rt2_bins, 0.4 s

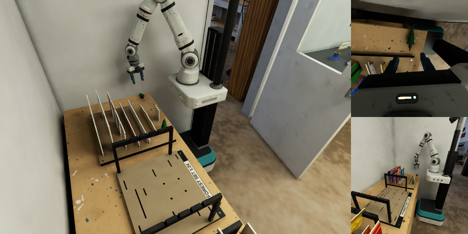R 360 -179 137, -11 5 -99, -98 -18 10, 58. Base. Camera 738 1008 816, -40 -67 -63, -88 47 6

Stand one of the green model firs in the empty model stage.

0 120 127 85 128 132 89 120 128 128 128
